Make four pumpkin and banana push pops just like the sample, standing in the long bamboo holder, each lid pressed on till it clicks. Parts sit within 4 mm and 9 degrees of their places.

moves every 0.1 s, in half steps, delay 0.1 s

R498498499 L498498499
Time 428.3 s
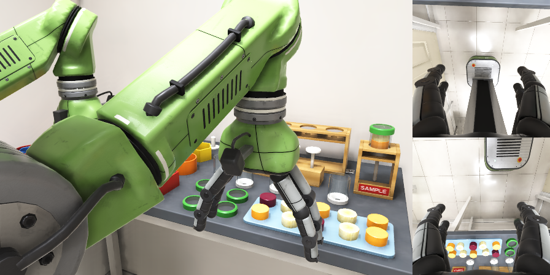C518 R514562346500600501410500543126t518426647i518574647m482574647r482426647e466525292 L448561386500600500589500455126t518574647i518426647m482426647r482574647e388524343

hold
Re500510500
Re503512502
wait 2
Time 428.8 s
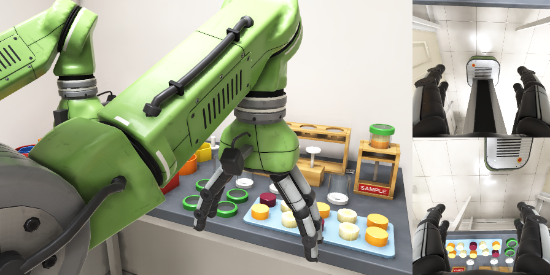C518 R514562346500600501410500543126t518426647i518574647m482574647r482426647e467527293 L448561386499600500589500455126t518574647i518426647m482426647r482574647e389524343

hold
hold
B502500500
B508500500
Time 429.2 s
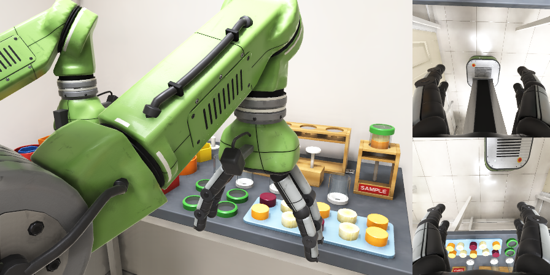C518 R514562346500600501410500543126t518426647i518574647m482574647r482426647e467527293 L448561386499600500589500455126t518574647i518426647m482426647r482574647e389524343

B517500500
B527500500
B535500501
B542500501
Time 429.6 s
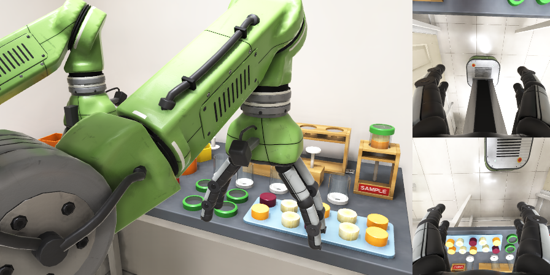C518 R518561352501600501410500543126t518426647i518574647m482574647r482426647e470527299 L452560393500600500589500455126t518574647i518426647m482426647r482574647e392524350

B548500500
B552500500
R498500499 L498500499 B555500501
B556500501
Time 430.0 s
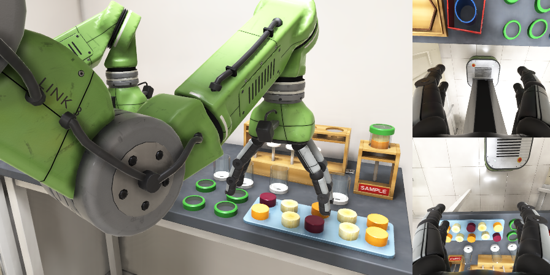C518 R528562373500600501410500543126t518426647i518574647m482574647r482426647e479527317 L462561413499600500589500455126t518574647i518426647m482426647r482574647e401524368

B555500500
B554500500
B551500501
B546500501
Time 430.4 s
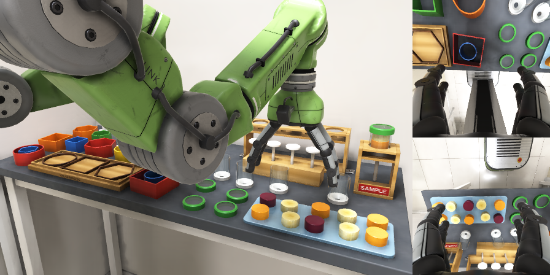C518 R539562395500600501410500543126t518426647i518574647m482574647r482426647e490527339 L473561435499600500589500455126t518574647i518426647m482426647r482574647e412524390

B540500500
B532500500
B524500500
B516500500
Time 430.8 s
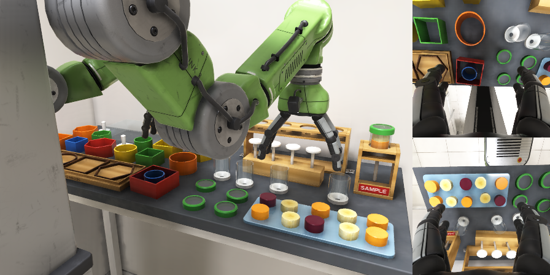C518 R546562410500600501409500543126t518426647i518574647m482574647r482426647e498527355 L480561450499600499589500455126t518574647i518426647m482426647r482574647e419524406

hold
hold
hold
hold
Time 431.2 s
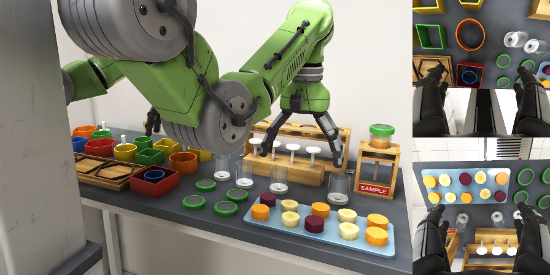C518 R547562412500600501409500543126t518426647i518574647m482574647r482426647e499527359 L481561452499600500589500455126t518574647i518426647m482426647r482574647e421524409

hold
hold
hold
hold
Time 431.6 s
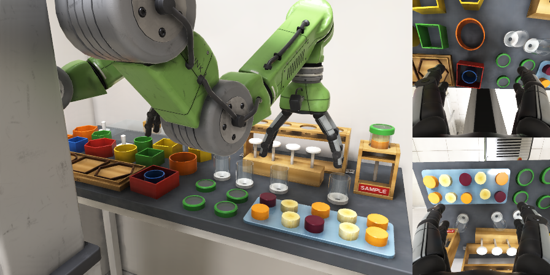C518 R547562412500600501409500543126t518426647i518574647m482574647r482426647e500527359 L481561452499600500589500455126t518574647i518426647m482426647r482574647e421524409

hold
hold
R497498500500492500500t500501500i500499500m500499500r500501500 L496498499
R495500506500482500500t500507502i500490503m500490503r500510503 L493500502
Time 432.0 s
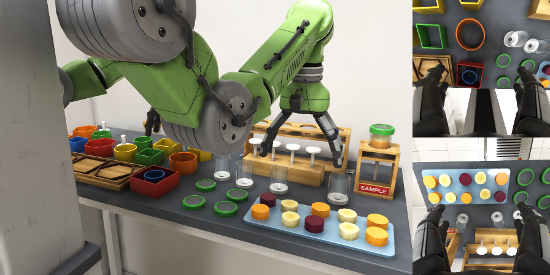C518 R547562412500600501409500542126t518426647i518574647m482574647r482426647e500527359 L481561452499600500589500455126t518574647i518426647m482426647r482574647e421524409

R491500511500478500500t500502500i500498500m500498500r500502500e498492499 L488500506
R487500513500476500500t500504499i500497499m500497499r500503499 L481498508
R482500516500474500500t500502499i500499498m500499498r500501498 L477498510
R477500520501474498500t500503499i500497499m500497499r500503499 L474500510
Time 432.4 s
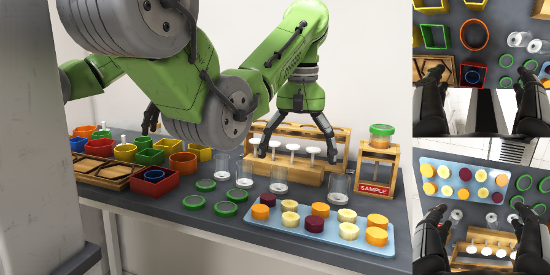C518 R545562415500600501403500525122t518431647i518569647m482569647r482431647e500525359 L478561454499600500590500455126t518574647i518426647m482426647r482574647e420524409

R473498525501472498500t500503500i500496500m500496500r500504500 L469498514
R469498529500470500500t500504500i500495500m500495500r500505500 L464500517
R466498534500470500500t500504500i500495500m500495500r500505500 L457500519
R462498539502468501500t500503500i500495500m500495500r500505500 L453500521
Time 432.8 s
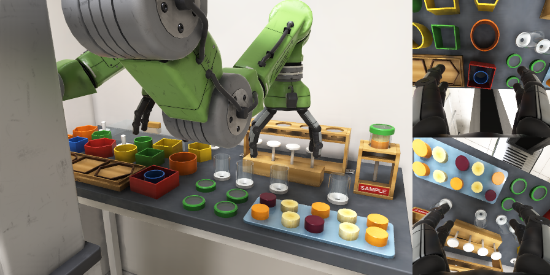C518 R539562421500600500400500503112t518435647i518563647m482563647r482437647e500525360 L471561457500600500589500455126t518574647i518426647m482426647r482574647e417524408

R461500540502466501500t500503500i500496500m500496500r500504500 L451498523
R459502542502466501500t500503500i500495500m500495500r500505500 L450498525
R459502542500466500500t500503500 L449500526
R461502543501466498500t500503500i500495500m500495500r500505500 L450500525
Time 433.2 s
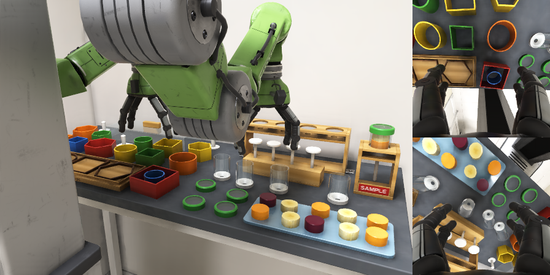C518 R531563430500600500403500478102t518440647i518558647m482558647r482442647e501525364 L460561463500600500589500455126t518574647i518426647m482426647r482574647e414523406

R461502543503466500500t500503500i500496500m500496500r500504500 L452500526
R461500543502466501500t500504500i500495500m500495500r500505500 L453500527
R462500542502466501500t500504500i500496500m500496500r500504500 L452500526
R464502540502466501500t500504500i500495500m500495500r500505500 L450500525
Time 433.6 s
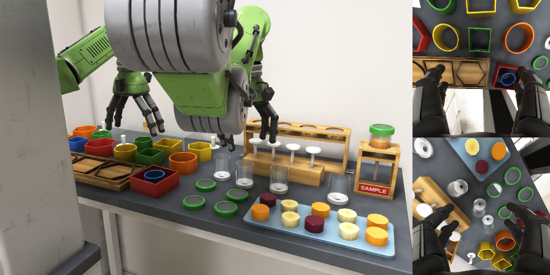C518 R523563440500600500412500453093t518444647i518553647m482553647r482447647e502524370 L450561469500600499589500455126t518574647i518426647m482426647r482574647e412522405

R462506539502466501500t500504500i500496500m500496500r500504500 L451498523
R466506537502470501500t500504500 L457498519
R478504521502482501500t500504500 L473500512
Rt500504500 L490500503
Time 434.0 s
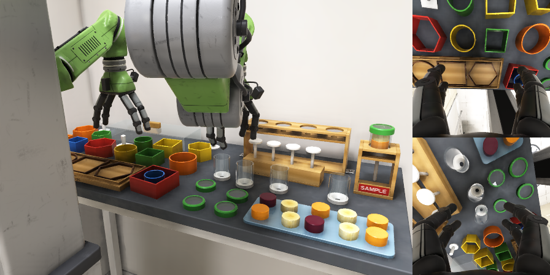C518 R515565449499600500425500434084t518449647i518549647m482549647r482451647e502524376 L440561474500600500589500455126t518574647i518426647m482426647r482574647e411521405

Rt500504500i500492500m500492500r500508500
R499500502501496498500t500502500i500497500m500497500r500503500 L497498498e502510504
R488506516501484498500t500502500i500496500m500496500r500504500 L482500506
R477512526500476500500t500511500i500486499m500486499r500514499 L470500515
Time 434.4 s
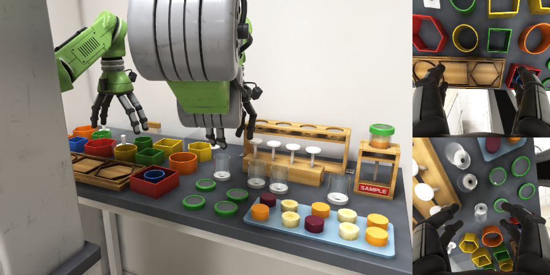C518 R514566450500600501428500430076t518452647i518544647m482544647r482456647e502525377 L439561474500600500589500455126t518574647i518426647m482426647r482574647e411522405

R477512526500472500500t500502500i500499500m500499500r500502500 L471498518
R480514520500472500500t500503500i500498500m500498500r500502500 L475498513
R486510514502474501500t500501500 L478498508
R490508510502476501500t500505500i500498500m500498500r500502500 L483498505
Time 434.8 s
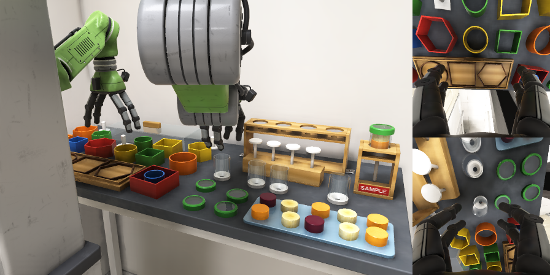C518 R510569455500600500444500417067t518457647i518540647m482540647r482460647e501525382 L432561478500600500589500455126t518574647i518426647m482426647r482574647e411522407

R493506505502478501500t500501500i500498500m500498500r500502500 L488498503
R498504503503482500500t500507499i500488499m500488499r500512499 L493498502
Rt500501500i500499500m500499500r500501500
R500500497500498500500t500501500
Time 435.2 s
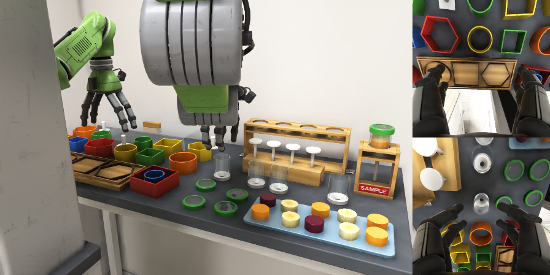C518 R509570457499600501457501410056t518463646i518534646m482534646r482466646e501525383 L430561479500600500589500455126t518574647i518426647m482426647r482574647e411522408

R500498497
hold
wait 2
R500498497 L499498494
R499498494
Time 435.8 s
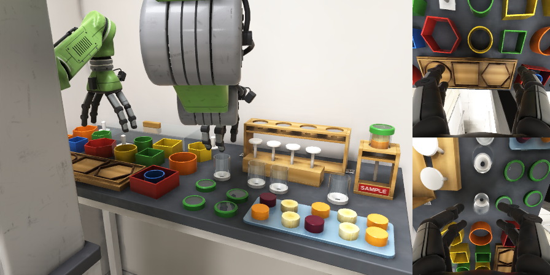C518 R509570457499600501457500410060t518462647i518537647m482537647r482463647e501525383 L430561479500600500589500455126t518574647i518426647m482426647r482574647e411522408

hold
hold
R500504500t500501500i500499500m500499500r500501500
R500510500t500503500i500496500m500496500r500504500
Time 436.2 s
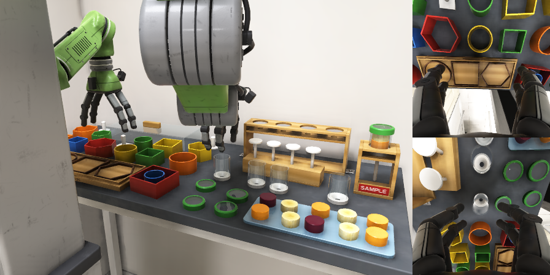C518 R509570456499600501457500410060t518462647i518538647m482538647r482463647e501525382 L430561479500600500589500455126t518574647i518426647m482426647r482574647e411522407

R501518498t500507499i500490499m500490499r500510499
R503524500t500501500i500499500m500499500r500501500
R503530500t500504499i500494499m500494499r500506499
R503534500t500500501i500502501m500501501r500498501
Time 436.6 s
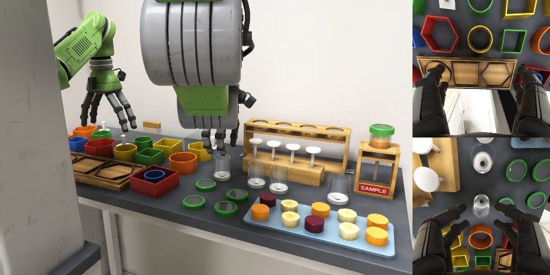C518 R509574457499600500457500410049t518467646i518531646m482531646r482469646e501527382 L430561479500600500589500455126t518574647i518426647m482426647r482574647e411522407

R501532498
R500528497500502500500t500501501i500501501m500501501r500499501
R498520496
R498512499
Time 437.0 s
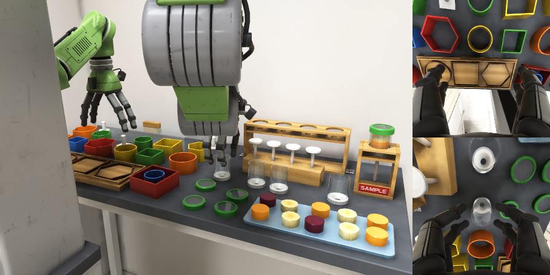C518 R509581457499600500457500410050t518467647i518533647m482532647r482467647e501530382 L430561479500600500589500455126t518574647i518426647m482426647r482574647e411522407

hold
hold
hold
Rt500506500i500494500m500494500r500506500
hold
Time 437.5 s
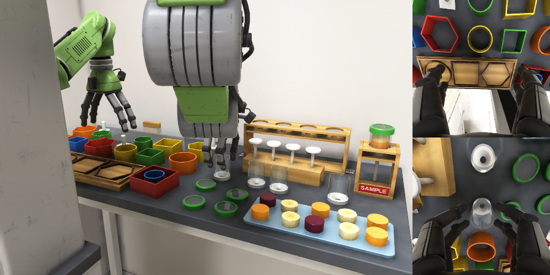C518 R509583457499600500457500410048t518468647i518532647m482532647r482468647e501530382 L430561479500600500589500455126t518574647i518426647m482426647r482574647e411522407

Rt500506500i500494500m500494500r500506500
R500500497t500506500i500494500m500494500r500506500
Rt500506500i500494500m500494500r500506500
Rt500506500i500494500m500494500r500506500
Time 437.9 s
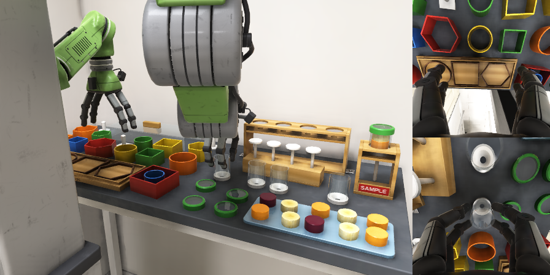C518 R509583457499600500457500410034t518475647i518526647m482525647r482475647e501530382 L430561479500600500589500455126t518574647i518426647m482426647r482574647e411522407

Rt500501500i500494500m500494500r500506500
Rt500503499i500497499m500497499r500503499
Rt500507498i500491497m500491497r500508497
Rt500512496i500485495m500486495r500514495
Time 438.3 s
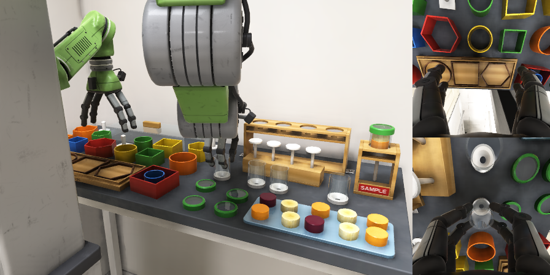C518 R509583457499600500457500410029t518478647i518522648m482522648r482478648e501530382 L430561479500600500589500455126t518574647i518426647m482426647r482574647e411522407

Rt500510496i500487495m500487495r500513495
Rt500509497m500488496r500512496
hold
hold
